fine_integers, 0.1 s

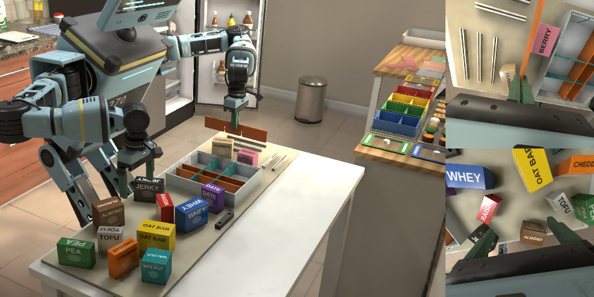R 440 -371 166, 0 0 -100, 0 -100 0, 110. L 471 181 159, 0 0 -100, 0 -100 0, 2. Base. Camera 1202 -1352 876, -41 81 -43, 88 47 5
43957,-37062,16558,31393,16,-72,11000,47136,18079,15910,-31402,-20,24,232,0,0,0

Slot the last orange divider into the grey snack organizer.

43931,-37050,16583,31400,18,-69,11000,48119,12344,14910,-31456,-16,-57,32,-3,1,0
